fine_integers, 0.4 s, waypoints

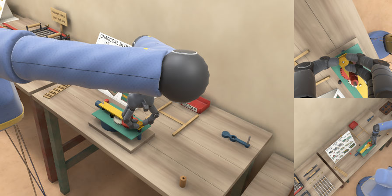R 562 -353 99, 0 0 -100, -89 45 0, 15, tips 0 -21 159, 15 17 160, -15 16 160. Base. Camera -59 -1086 889, 55 62 -56, 76 -65 4
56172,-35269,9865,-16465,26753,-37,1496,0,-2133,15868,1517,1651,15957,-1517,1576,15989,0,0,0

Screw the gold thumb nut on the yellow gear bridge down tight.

56163,-35277,9918,-14650,27796,-25,1949,0,-2432,15861,1517,1930,15984,-1517,1860,15992,4,3,4
